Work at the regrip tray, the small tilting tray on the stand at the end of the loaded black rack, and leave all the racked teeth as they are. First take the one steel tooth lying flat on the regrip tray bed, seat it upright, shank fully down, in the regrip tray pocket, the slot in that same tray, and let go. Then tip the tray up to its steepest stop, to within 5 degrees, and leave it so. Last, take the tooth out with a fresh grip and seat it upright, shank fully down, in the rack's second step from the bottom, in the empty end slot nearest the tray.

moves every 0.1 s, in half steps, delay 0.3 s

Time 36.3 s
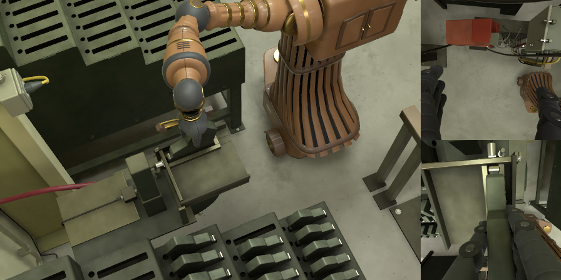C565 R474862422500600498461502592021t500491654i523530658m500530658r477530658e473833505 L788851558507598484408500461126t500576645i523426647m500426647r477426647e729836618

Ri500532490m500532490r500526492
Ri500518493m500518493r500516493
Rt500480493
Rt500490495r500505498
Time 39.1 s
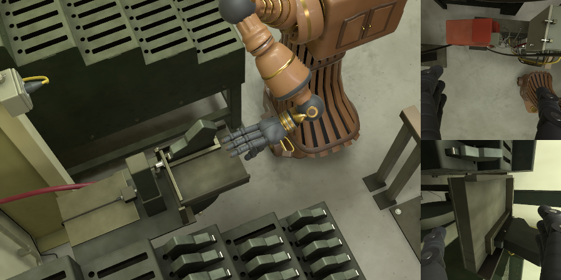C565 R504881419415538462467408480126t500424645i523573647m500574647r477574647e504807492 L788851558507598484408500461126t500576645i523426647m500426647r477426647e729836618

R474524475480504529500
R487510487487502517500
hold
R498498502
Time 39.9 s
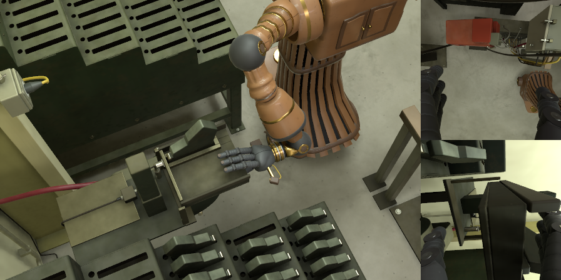C565 R495894410408500462500400500126t500424645i523573647m500574647r477574647e511826468 L788851558507598484408500461126t500576645i523426647m500426647r477426647e729836618

R500500498
hold
hold
hold
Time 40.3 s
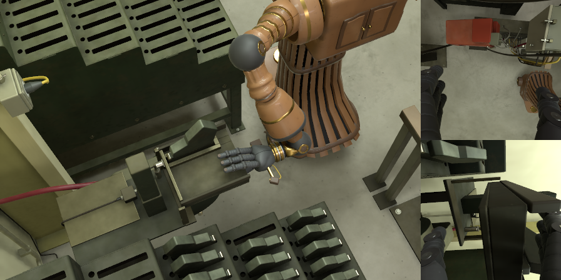C565 R495894410408500462500400499126t500424645i523573647m500574647r477574647e511826468 L788851558507598484408500461126t500576645i523426647m500426647r477426647e729836618

Rt500510504i500494503m500493503r500493503
Rt500544511i500482507m500479507r500481507
Rt500576505i500459510m500457510r500459510
Rt500598485i500448507m500449507r500448507
Rt500580476i500453502m500454502r500453502
hold
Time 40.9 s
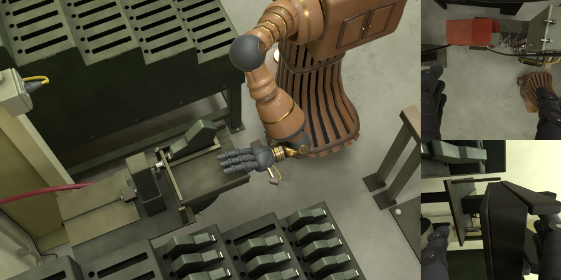C565 R495894410408500462500400499114t500435650i523568650m500567650r477567650e511826468 L788851558507598484408500461126t500576645i523426647m500426647r477426647e729836618

R498500500t500550476i500475498m500473497r500474497
Rt500555472m500470496
Rt500559468i500468495m500468495r500469495
R496502500502500498500t500563462i500464494m500465494r500469496
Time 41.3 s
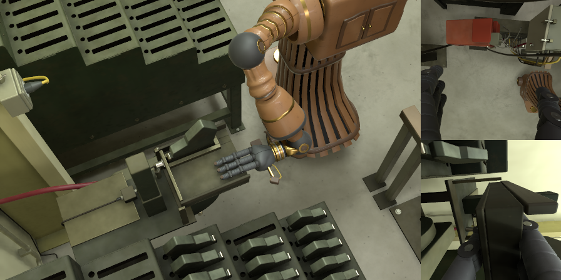C565 R495894410408503462497400499028t500488655i523533658m500534658r477532658e510825469 L788851558507598484408500461126t500576645i523426647m500426647r477426647e729836618

R494500498509500485500t500564461i500462493m500463493r500463494
R492498498511500477500t500564459i500459492m500462494r500463494
R492496498512500473500t500562460i500459493m500455491r500455491
R490496497512500471500t500563457i500450490m500455492r500451490
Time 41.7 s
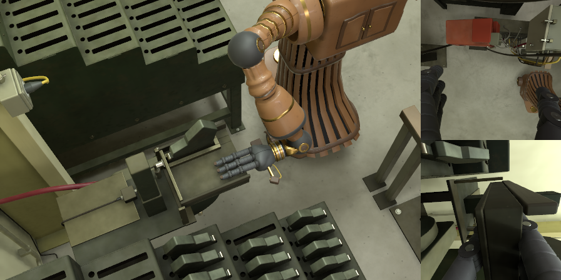C565 R495894410408506462494400498026t500490654i523534658m500534658r477534658e509824470 L788851558507598484408500461126t500576645i523426647m500426647r477426647e729836618

R490494497512500471500t500562458i500446488m500447488r500447488
R490484497514500465500t500564456i500443487m500443487r500443487
R492468496517500457500t500564456i500440485m500440485r500440485
R490452497519500453500t500565454i500437483m500437483r500437483
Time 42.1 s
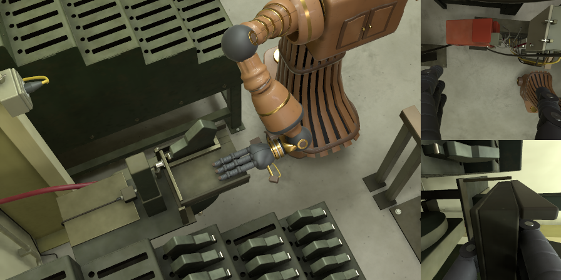C565 R495895410409518463484402492028t500492654i523539658m500538658r477538658e505823474 L789852558507598484408500461126t500576645i523426647m500426647r477426647e729836618

R490436497523502445500i500434481m500434481r500434481
R502494508500500500500t500566452i500431479m500431479r500432479
Rt500567451i500429477m500430477r500431477
R502510508r500433476
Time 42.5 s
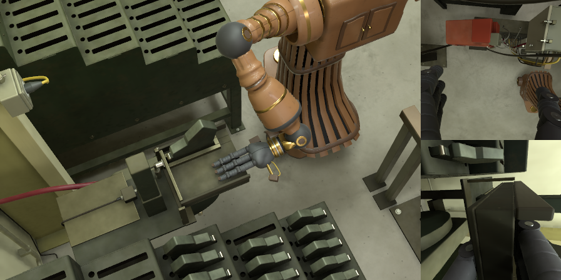C565 R495894410411524462479403488030t500491654i523540658m500539658r477538658e501822478 L788851557507599484408500461126t500576645i523426647m500426647r477426647e729835618

hold
hold
R498510506516500469500t500568450
R498512506521500455500 L498498500
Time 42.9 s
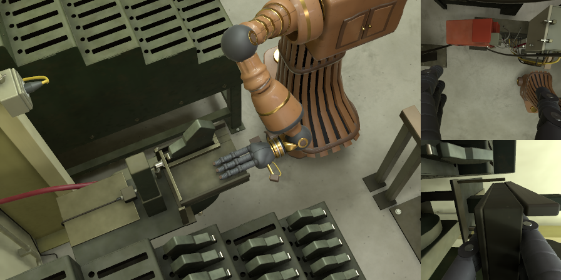C565 R495892410409514461488401493026t500490654i523534658m500534658r477533658e505822474 L788851558507598484408500461126t500576645i523426647m500426647r477426647e729836618

R496516506523500449500
R494518504527500444500t500569449
R494516504527500448500t500568449
Rm500428477
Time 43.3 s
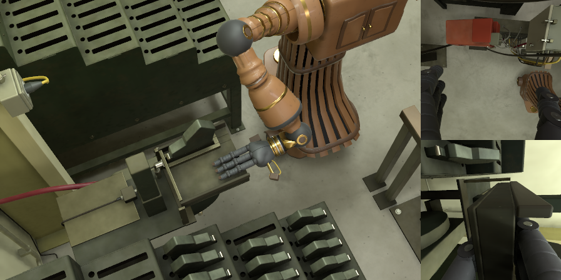C565 R495892410411523461479403490028t500490654i523536658m500536658r477536658e501822478 L789852558507598484408500461126t500576645i523426647m500426647r477426647e729836618

Rt500566449
hold
R494514504523502453500
R492510504527502444500
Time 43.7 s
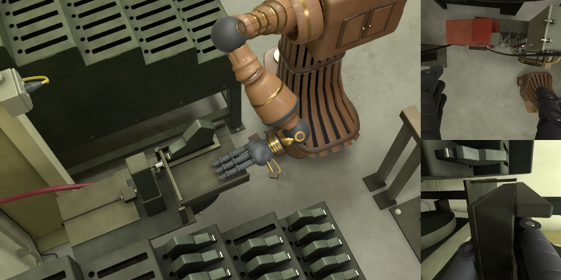C565 R495893410413529460474404487029t500493654i523541657m500540657r477540657e499822480 L788851558507598484408500461126t500576645i523426647m500426647r477426647e729836618

R492504502530502434500
R490494503530504430500t500565450 L498498500
R488480501526508426500t500564449
R484462497523510422500i500421479r500424479
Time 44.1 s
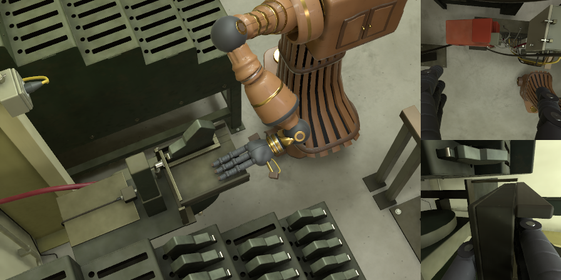C565 R495893410413532461472405485030t500494653i523542657m500542657r477541657e498822481 L788851558507598484408500461126t500576645i523426647m500426647r477426647e729836618

R480446493519510421500t500561451r500422479
R471430488515512419500t500562447m500418481 L497496510
R463416482515514421500t500562453m500416481
R455408477515516421500t500562453
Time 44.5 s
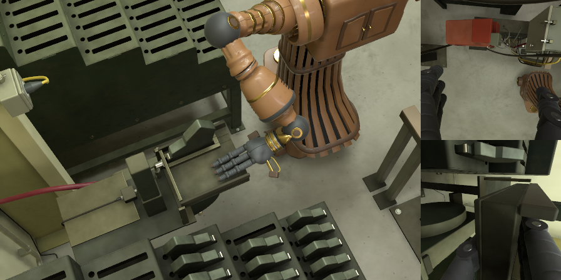C565 R497894412419547465462412472036t500498652i523554655m500552656r477550656e493822486 L788852557507599484408500461126t500576645i523426647m500426647r477426647e729836618

R448414475513516423500t500563454
R442424473516514429500t500566450
R438434474522512435500m500415481
R434444474526510440500t500566454
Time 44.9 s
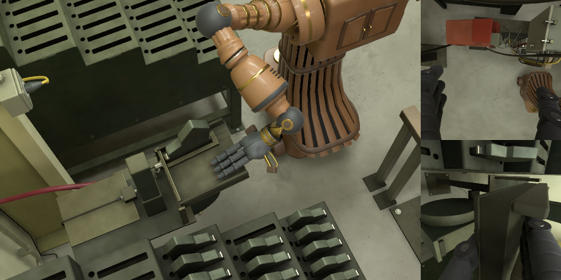C565 R498887412431567471443426465044t500493653i523557654m500555655r477553655e486822494 L789852558507599484408500461126t500576645i523426647m500426647r477426647e729835618

R430452474529508444500t500566456
R430464474531506448500t500568452 L488492493
R430476474533504450500t500567456
R432486474535502454500t500567457
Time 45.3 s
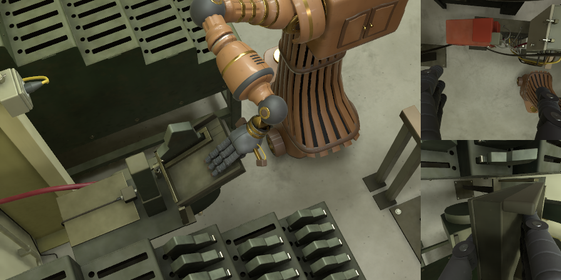C565 R496875410451583474424445465045t500490654i523553656m500553656r477553656e482822500 L790852559506598484408500461126t500576645i523426647m500426647r477426647e729835618

R434496476536502458500t500566458
R439508478538500462500
R445518481538498466500t500566459
R453532485t500567460
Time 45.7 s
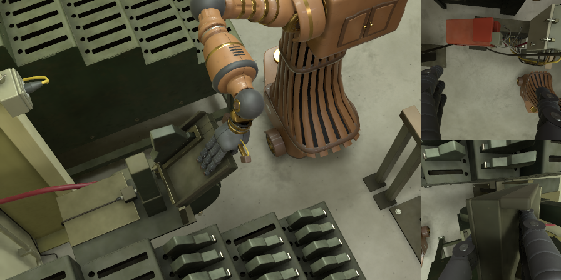C565 R492866408467592477415461465043t500489654i523549656m500550656r477551656e483821501 L790852560506598483408499461126t500576645i523426647m500426647r477426647e729836618

Rt500568460
R485516483502500500500t500570460
Rt500572460
Ri500431478
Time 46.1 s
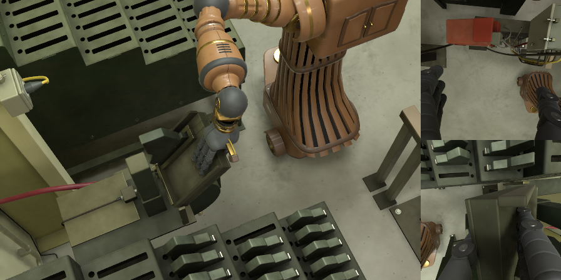C565 R488860407480596479410473464046t500482656i523545657m500546657r477548657e484820500 L790852560506598483408499461126t500576645i523426647m500426647r477426647e729836618

hold
hold
Rt500538483i500474499m500473499r500473500
Rt500521493i500488500m500485500r500485501 L495496488
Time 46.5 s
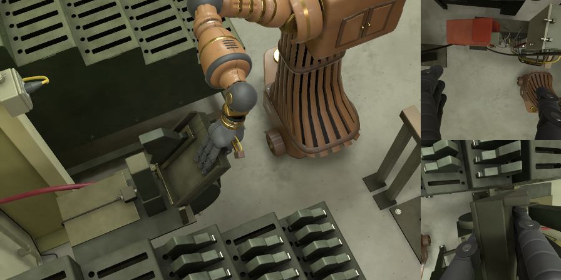C565 R489860406470591470413461469034t500489654i523539658m500541657r477543657e483819503 L788850559507598484408500461126t500576645i523426647m500426647r477426647e729836618

Rt500487502i500508498m500508498r500504498
Rt500453499i500525493m500519495r500519494
Rt500436491i500530490m500524492r500527490 L487492491
Ri500523492m500518494r500522492 L490492497
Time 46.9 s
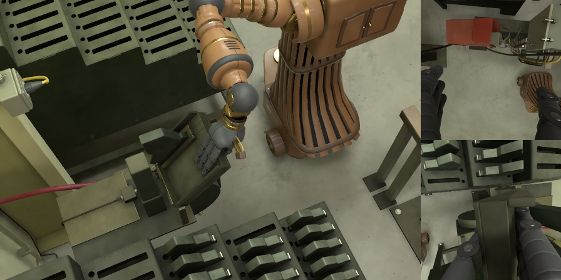C565 R489860406469591472414461467034t500492654i523543657m500544657r477546657e483819503 L789852559507598483408500461126t500576645i523426647m500426647r477426647e729836618

Rt500469490i500513494m500515493r500514494
Rt500484493
L506504504
R500492500500504498500t500496498m500503499
